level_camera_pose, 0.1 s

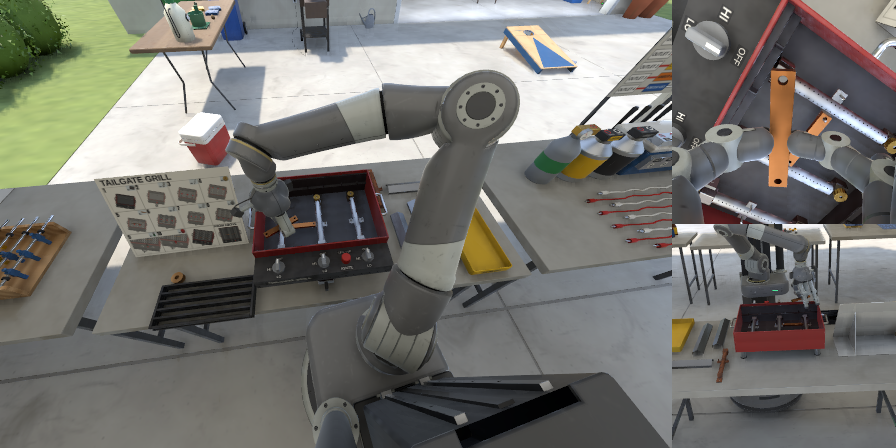R -171 565 392, 0 100 0, -60 0 80, 10, tips 0 -20 158, 30 107 171, 0 13 160, -30 95 176. Base. Head -15 55. Camera 774, 0 82 57, 100 0 0
R457641348500600500440500580010t500500500i500500500m500500500r500500500 B500500500 E500500

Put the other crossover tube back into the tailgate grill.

R468641354501600499450501586000t500507496m500489494 E499500
